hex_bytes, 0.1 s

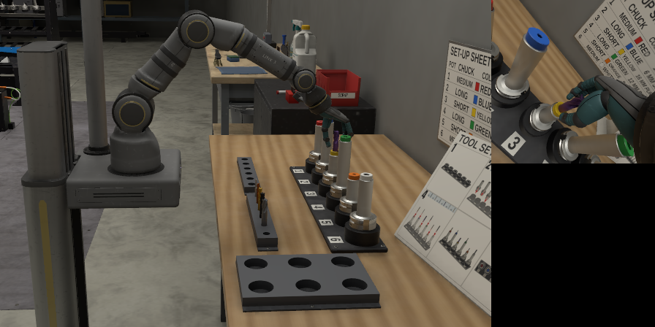R 263 450 1629, 3 100 1, 98 -3 19, 28, tips 13 19 104, 20 60 106, 5 59 105. Base. Camera 616, 1 30 95, 100 -2 0

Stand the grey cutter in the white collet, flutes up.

7F380873E800800800A63800800800800800800800800800800800800
